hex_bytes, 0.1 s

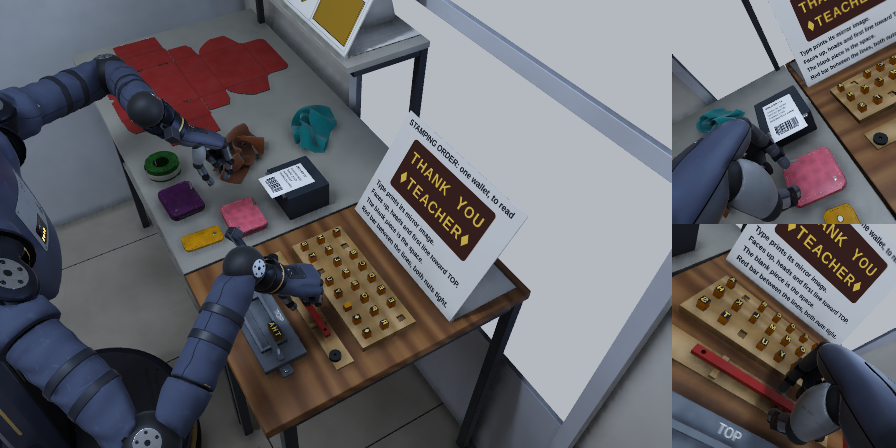R -69 994 715, 2 100 2, 87 -2 49, 11, tips 15 29 124, 15 65 126, 6 44 71, -10 40 64, -22 40 57. L -264 919 1000, 12 97 -21, -87 0 -50, 11, tips 15 -28 124, 15 -65 125, 6 -44 74, -10 -40 66, -22 -39 59. Camera 1061, 0 73 68, 100 0 0

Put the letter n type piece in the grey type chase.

81491D80A800800800E4B800800800800800800800800800800800800800800800800800800800800800E1F800800800800800800800800800800800800800800800
